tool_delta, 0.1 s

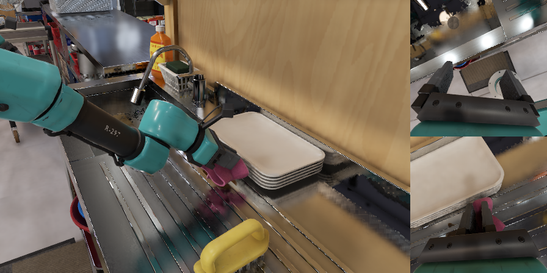R 64 411 624, 78 59 21, 25 1 -97, 15. L -496 276 803, 52 84 14, -4 18 -98, 94. Camera 1337, 1 49 87, 100 -1 0

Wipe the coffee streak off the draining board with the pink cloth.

R486527520497500501493 L500500500
